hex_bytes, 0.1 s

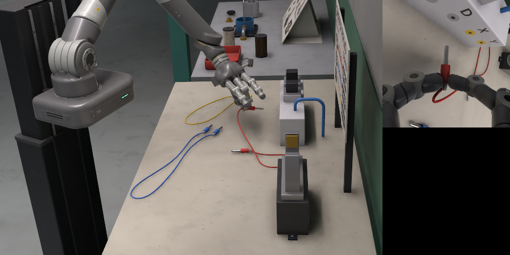R 127 884 1889, 44 70 -56, 10 -66 -74, 6, tips 0 -17 159, 30 95 176, 0 12 161, -30 95 176. Base. Camera 962, -4 45 89, 100 8 0

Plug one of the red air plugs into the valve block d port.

84E7DC8637AE81B8A7FFF800800800800800800800800800800800800800800800
